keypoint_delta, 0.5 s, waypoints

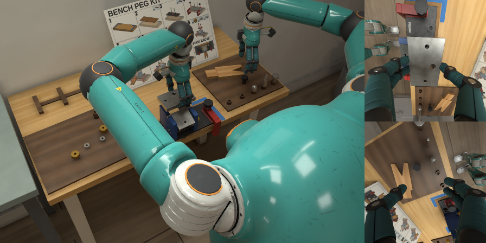R 249 792 980, 1 100 0, 17 0 -98, 76, tips 0 -47 146, 12 46 147, -12 46 147. L 6 792 797, -3 100 0, -51 -1 86, 57, tips 0 37 145, 12 -38 146, -12 -37 146. Base. Camera 934, 2 75 66, 100 -3 0

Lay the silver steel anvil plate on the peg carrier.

R500500500500500504501500495t500500500i500500500 L501505501507499487491499512t500466488i500528493m500528493
